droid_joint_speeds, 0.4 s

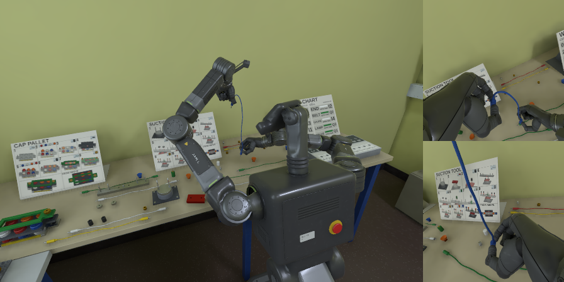R joints 92 44 -72 121 -128 52 -78, 528 1 911, 3 76 -65, 100 -1 3, 1, tips 18 34 106, 19 57 107, 7 44 71, -9 40 63, -21 39 57. L joints 140 23 -72 77 93 -94 64, 530 42 1191, -1 -31 -95, -100 1 0, 2, tips 17 -34 106, 19 -56 108, 6 -45 63, -10 -43 56, -22 -42 50. Torso joints 139. Base. Camera -374 396 1496, 86 -22 -46, -28 -96 -6

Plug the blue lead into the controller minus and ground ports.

[0.05, 0.03, 0.01, 0.02, 0.07, 0.03, -0.02, 1.00, 0.000, 0.000, 0.000, 0.000, -0.003, 0.000, 0.000, 0.000, -0.010, 0.000, 0.001, -0.007, -0.002, 0.003, -0.006, -0.03, 0.06, 0.02, 0.10, 0.00, 0.04, 0.06, 1.00, 0.000, 0.000, 0.000, 0.000, 0.000, 0.000, 0.000, 0.000, 0.000, 0.000, 0.000, 0.000, 0.000, 0.000, 0.000, 0.000, 0.000, 0.000, 0.000]
